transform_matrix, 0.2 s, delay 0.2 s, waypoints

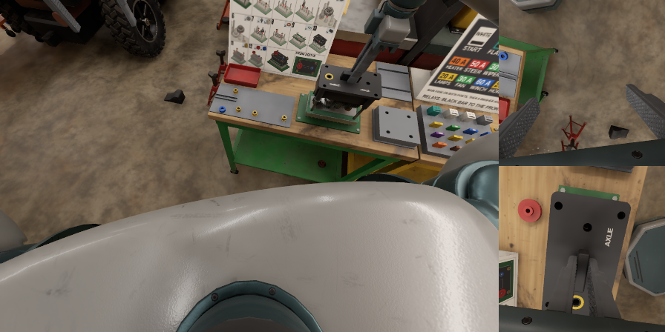R 493 -407 172, 0 0 -100, -91 41 0, 16. L 657 267 294, 0 0 -100, 0 100 0, 128. Head -10 69. Camera 111 -11 555, 35 -6 -93, -17 -98 0
right matrix: -0.407 -0.913 0.000 0.493 -0.913 0.407 0.001 -0.407 0.000 0.001 -1.000 0.172; gripper: 0.016
left matrix: -1.000 -0.001 -0.002 0.657 -0.001 1.000 0.002 0.267 0.002 0.002 -1.000 0.294; gripper: 0.128
head: -0.176 1.201

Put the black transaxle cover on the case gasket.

right matrix: -0.407 -0.914 0.000 0.493 -0.914 0.407 0.001 -0.408 -0.001 0.001 -1.000 0.159; gripper: 0.000
left matrix: -1.000 -0.001 -0.001 0.657 -0.001 1.000 0.001 0.267 0.001 0.001 -1.000 0.294
head: -0.186 1.192
